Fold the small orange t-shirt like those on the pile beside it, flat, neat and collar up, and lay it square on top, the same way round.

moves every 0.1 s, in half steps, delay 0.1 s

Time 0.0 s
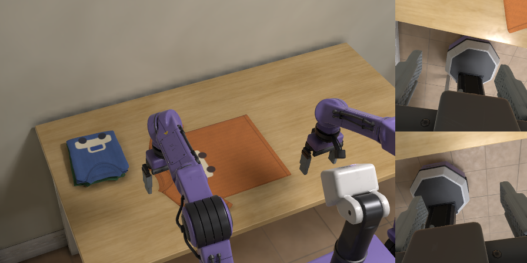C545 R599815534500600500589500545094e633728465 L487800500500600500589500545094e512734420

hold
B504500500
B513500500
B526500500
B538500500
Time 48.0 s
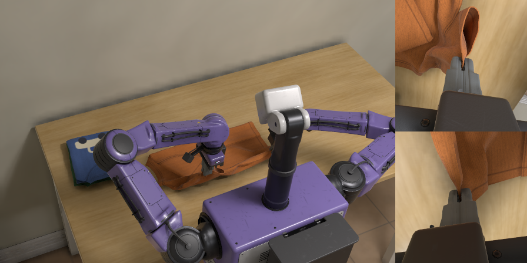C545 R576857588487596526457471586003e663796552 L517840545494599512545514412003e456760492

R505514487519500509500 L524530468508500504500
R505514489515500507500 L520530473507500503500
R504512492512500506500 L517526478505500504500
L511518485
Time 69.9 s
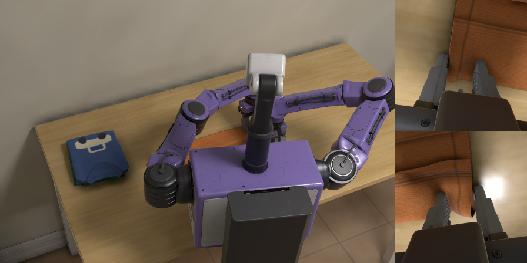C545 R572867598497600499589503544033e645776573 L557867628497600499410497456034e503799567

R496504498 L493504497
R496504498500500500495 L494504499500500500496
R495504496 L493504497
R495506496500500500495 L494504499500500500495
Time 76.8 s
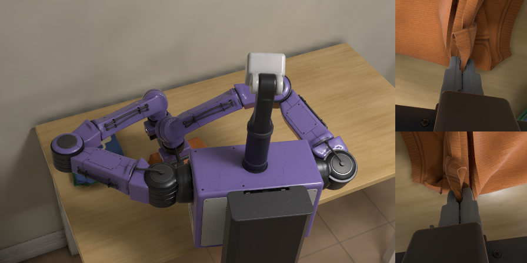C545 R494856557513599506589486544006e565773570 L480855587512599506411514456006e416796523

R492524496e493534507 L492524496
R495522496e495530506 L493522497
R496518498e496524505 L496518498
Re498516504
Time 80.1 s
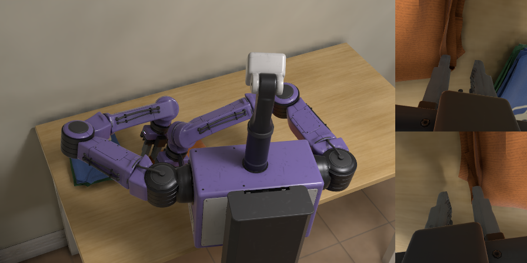C545 R480862550471595485585533542029e575791581 L466862580471595485415467458030e422793533

R484492492500500500500e488502494 L484490492501500502500
R491474494502500496500e483482490 L489474495502500496500
R492458496506500491507e477468485 L493458497505500489506
R498448497508500487500 L497448500505500487500
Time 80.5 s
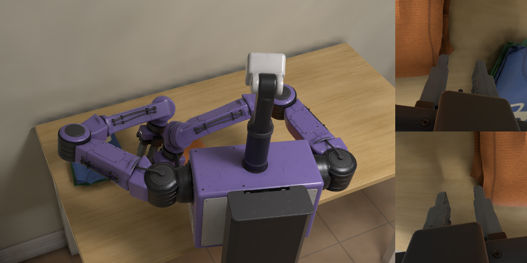C545 R478859549471595486585532542039e573792580 L463859579471595486415468458039e420793530

R502444499508500484505 L502444499507500485505
R510442503507500483500 L508442504508500484500
R516436508507500483506 L516438508510500483507
R524432513509500481500e493452483 L523432511509500481500
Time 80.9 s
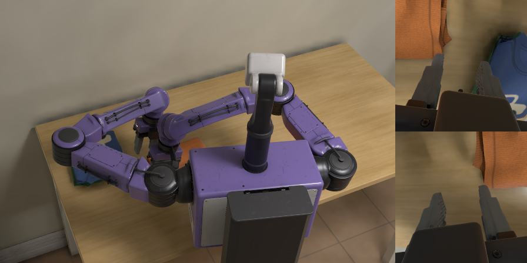C545 R478850549480598490587522543050e570784576 L464850579480598490412478457051e417790524

R526434513511500480500e496454483 L528432512509500481500
R520452508507500485500 L521452509507500485500
R511476505 L511476505
hold
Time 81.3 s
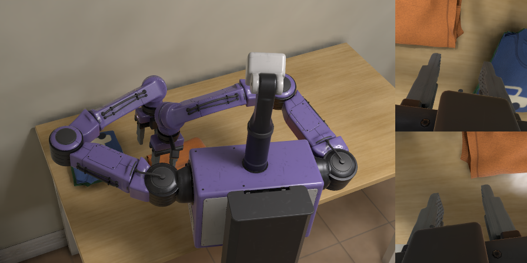C545 R482839551490599495589511544050e569776574 L468839581490599495411489456050e417787522

hold
hold
R507498503502492499500 L499500498500492500500
R515498504502484499500 L496498498500484500500
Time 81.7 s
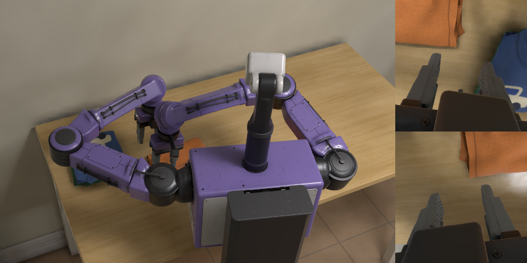C545 R482839551490599495589511544050e569776573 L468839581491599496411490456050e417787521

R520498508500478497500 L494498495500478497500
R523498508500474497500 L494498495500474497500
R524498510502472496500 L494498492502470496500
R525496511503468498500e518514514 L494496492503468498500
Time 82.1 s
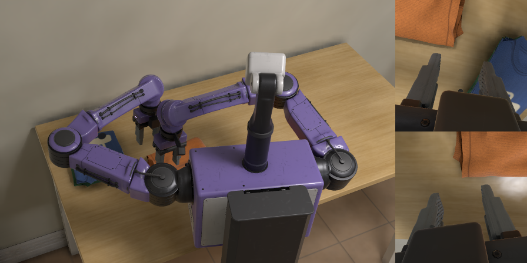C545 R485839552492600495583509556050e570776575 L467839580493600495417491445050e416787520

R528496512503464498500 L493496490503464498500
R528496515503462498500 L494496487502462499500
R530496518502460496500 L494496487500460497500
R529498521502458496504 L494496485502460496504
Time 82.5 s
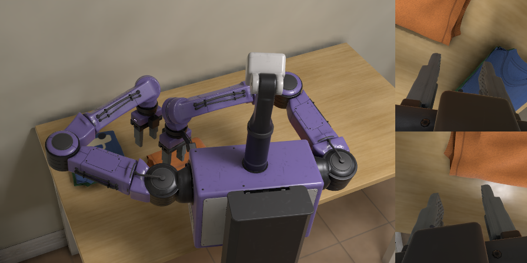C545 R490838555495600495569507572050e574778577 L466838578495600495431493428050e415787517

R531498522502458496500e523516515 L496496483503458498500
R530498525503456498500e523520515 L496496481503454498500
R528496529503454498500e523522515 L499496481502454499500
R526496530503452498500 L501498480502454499500
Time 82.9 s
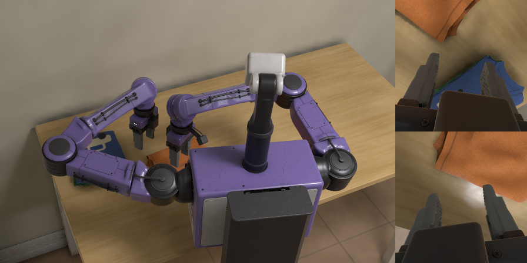C545 R495838559498600496548505588054e578780580 L465838575498600496452496412054e414788512

R525498531503452498500 L502498479502454499500
R522498531502454499500 L504498478502452499500
R519498533503454500500e518524512 L505498477503452500500
R517498534503454500504e517524510 L507496478503454500504
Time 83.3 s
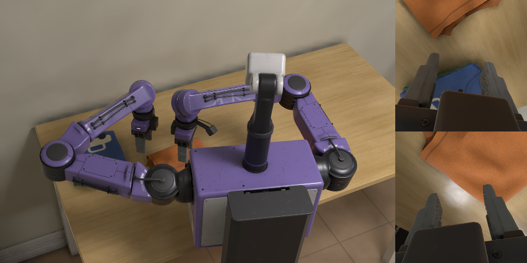C545 R499837564499600497521503598054e582783582 L465837572500600497479497402054e413788508

R516498533503456500500e513522508 L509498479503456500500
R513498532502458499500e512520506 L509498479502458499500
R509498530502458499500e509522506 L512498479500458500500
R509498530503460500500e506522505 L513498481500460500500
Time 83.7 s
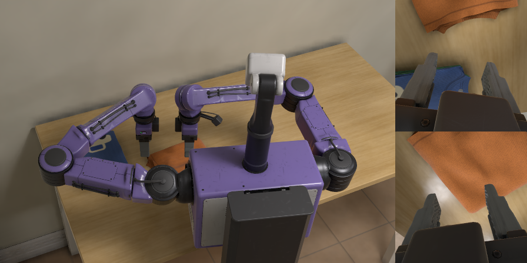C545 R502837570500600498494502600058e585787584 L466837568500600499506499400058e413790505

R506500530503462500500 L514498482500462500500
R505500528503466500500 L513500484500466500500
R502500523502468499500 L514500485500468500500
R502498520502470499504 L512500486501470502504
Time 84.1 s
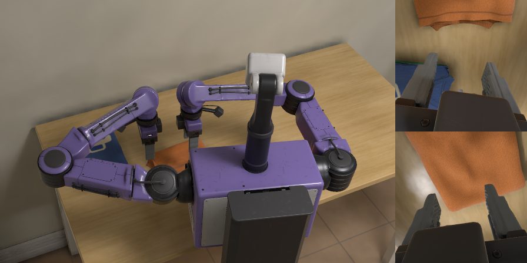C545 R503837575500600499472501596058e586791585 L469837565500600499528499404058e412790503

R502500516500474500500 L514500488501474502500
R502500516501478502500e504518502 L512500489500478500500
R501500512501486502500 L508500494500486500500
hold
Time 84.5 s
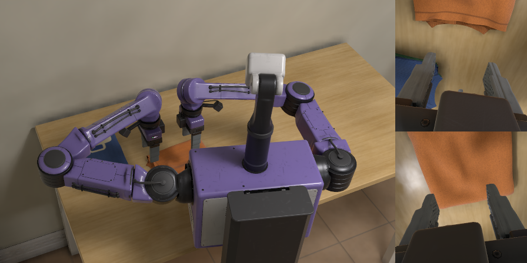C545 R503837578500600500457500590062e586793585 L471837563500600500543500410062e412789503

L502498499
hold
hold
L500500500
hold
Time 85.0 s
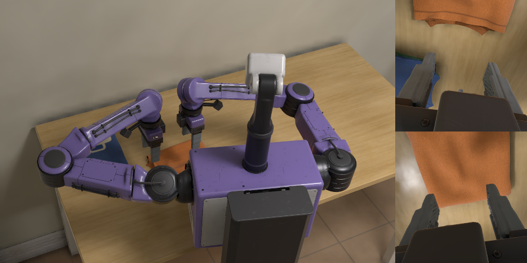C545 R503837579500600500456500590062e586794585 L471837563500600500544500410062e412789503

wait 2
R503500500 L503500500 B500500501
L504500502 B500500503
R504500502 B500500505
R504500502 L502500503 B500500507
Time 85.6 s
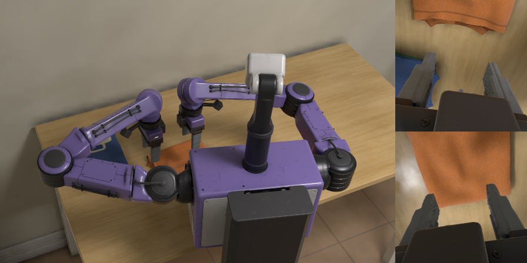C545 R503837578500600500455500590062e586794585 L471837562500600500544500410062e412789503

R506500501500502500500 L503500505500502500500 B500500508
R507500503 L507500507 B500500509
R511500505500504500500 L509500509500504500500 B500500511
R513498508500504500500 L511498512500504500500 B500500513
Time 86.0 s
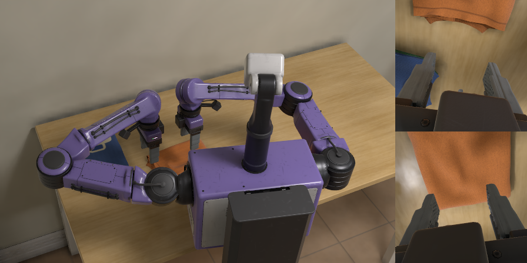C545 R502837578500600500454500589062e585794586 L470837562500600500546500411062e412788502

R516498508500506500500 L512498514500506500500 B500500514
R517500507500506500500 L515500514502506499500 B500500515
R520500511500506500500 L516500516502506499500 B500500516
R523500511500506500500 L518500519500506500500e504494529 B500500517
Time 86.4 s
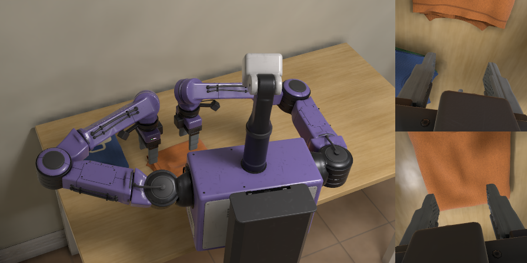C545 R501837577500600500453500588062e584793588 L469837561500600500547500412062e412787499

R524498513500508500500 L519500521500508500500 B500500518
R526500513500508500500e525502507 L521500522500508500500 B500500520
R526500513499508498500e525506507 L522500524500508500500 B500500521
R528500515499508498500 L522498524500508500500 B500500522
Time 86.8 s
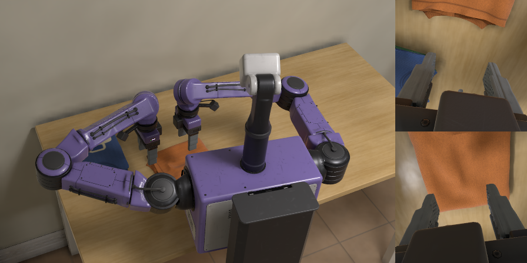C545 R500837577500600500452500588062e582793591 L469837560500600500547500412062e413785498

R530500515500510500500 L525498524500510500500 B500500522
R532500517500510500500 L527500528502510499500 B500500523
R533500516500512500500 L528500529502510499500 B500500524
R534500517500512500500 L528500529500510500500 B500500524
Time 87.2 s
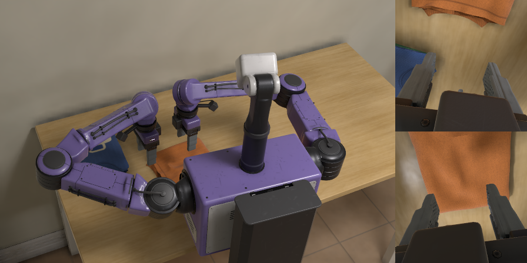C545 R499837577500600500452500588062e581793595 L468837559500600500548500412062e414782496

R534500517500512500500 L528500529500512500500 B500500525
R536500519500510500500e539500509 L529500531500512500500 B500500525
R536500519499510498500e536502509 L530500532502512499500e512496545 B500500526
R538500519499512498500e537500508 L530500532502512499500 B500500525
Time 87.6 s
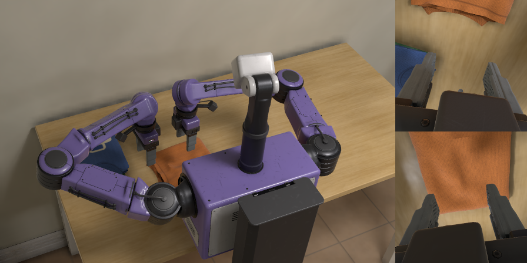C545 R499837576499600500451500587062e579792599 L468837559500600500549500413062e415780494

R538500519499512498500e537496508 L530500532500512500500 B500500526
R538498519502512499500e537496508 L530498532500512500500 B500500525
R538498519500512500500 L532498534500512500500 B500500525
R538500519500512500500 L532500534502512499500 B500500525
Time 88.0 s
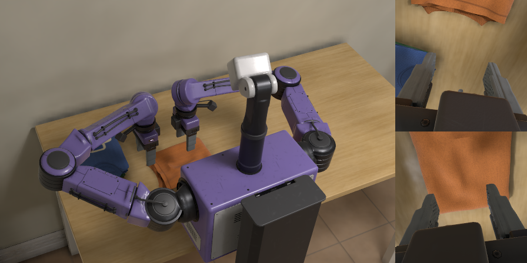C545 R499837576500600500451500587062e578792603 L467837559500600499549500413062e417779492

R537500521500512500500 L532500534502512499500 B500500525
R537500521500512500500 L530500532502512499500 B500500525
R537500521500512500500 L529500531500512500500 B500500524
R537500518500512500500e539502507 L529500531500512500500 B500500523
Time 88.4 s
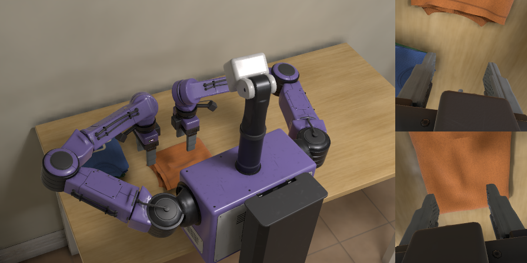C545 R499837576500600500451500587062e577792607 L468837559500600500549500413062e419778490

R537500518499512498500e539502507 L530500532500512500500 B500500522
R536500519499512498500e539502507 L530500532500512500500 B500500522
R534500517500512497500e539498507 L529500531500512500500 B500500521
R532500517502510499500 L525500529502510499500 B500500520
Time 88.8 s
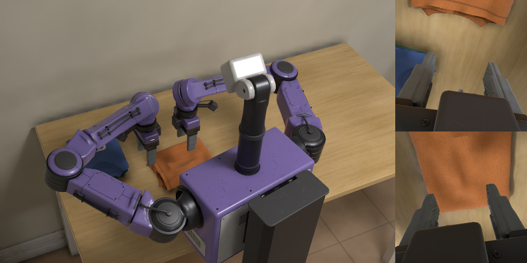C545 R499837576500600499452500588062e576792610 L468837559500600499548499412062e422777490

R532500517500510500500 L524500527503510500500 B500500519
R530500515500510500500 L524500527501510502500e510506532 B500500518
R530500515500510500500 L525500524500510500500 B500500516
R528500515500508500500 L525500524500508500500 B500500515
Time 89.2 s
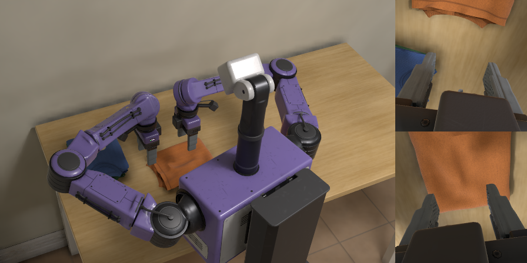C545 R500837577500600500453500588062e575792613 L468837560500600500547500412062e424776489

R525498514500508500500 L521498522500508500500 B500500514
R523498511500508500500 L519500521500508500500 B500500513
R521500509 L517500517 B500500511
R521500509500506500500 L517500517502506499500 B500500509
